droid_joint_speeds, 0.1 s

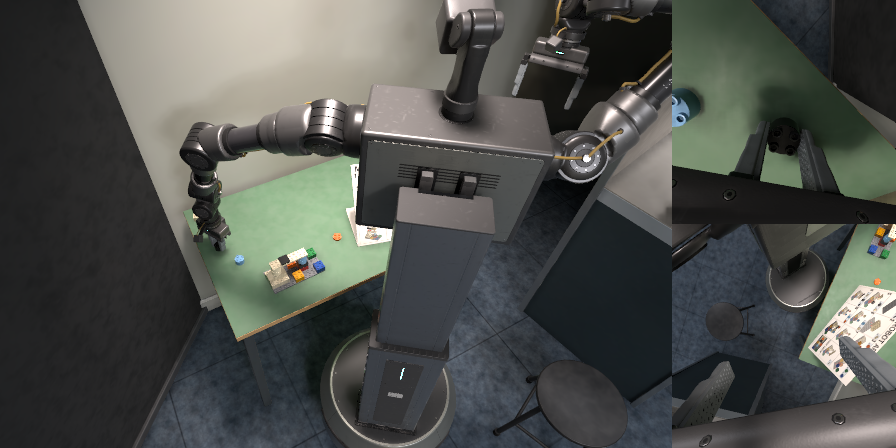R joints 144 42 -88 137 -72 66 -143, 266 -217 1426, -21 6 -98, 30 95 0, 110. L joints 24 69 -102 61 -13 9 70, 188 679 759, 0 0 -100, 39 92 0, 30. Torso joints 930. Base. Camera -716 118 2022, 64 10 -76, 16 -99 1

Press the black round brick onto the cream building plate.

[0.00, 0.00, 0.00, 0.00, 0.00, 0.00, 0.00, 0.00, 0.00, 0.00, 0.00, 0.00, 0.00, 0.00, 0.00, 1.00, 0.000, 0.000, 0.000, 0.00]
